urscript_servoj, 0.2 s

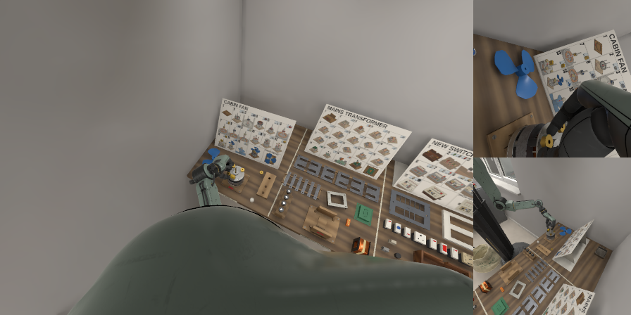R joints 1 2 91 -35 -65 16, 565 -121 109, -14 -41 -90, 95 -32 0, 10, tips 20 35 149, 21 75 150, 8 53 82, -13 48 73. Torso joints 834. Base. Head -17 57. Camera 96 -21 1001, 52 -16 -84, -30 -95 0
servoj([0.0093, 0.0365, 1.5858, -0.6091, -1.1289, 0.2874])
rq_move(233)
set_thumb([0.020, 0.035, 0.149])
set_index([0.021, 0.075, 0.150])
set_middle([0.008, 0.053, 0.082])
set_ring([-0.013, 0.048, 0.073])
set_torso([0.834])
set_base([0.000, 0.000, 0.0000])
set_head([-0.3024, 1.0005])

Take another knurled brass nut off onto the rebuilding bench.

servoj([0.0095, 0.0373, 1.5841, -0.6095, -1.1285, 0.2880])
rq_move(220)
set_thumb([0.019, 0.031, 0.149])
set_index([0.020, 0.080, 0.150])
set_middle([0.008, 0.052, 0.086])
set_ring([-0.013, 0.048, 0.077])
set_base([0.000, 0.000, -0.0003])
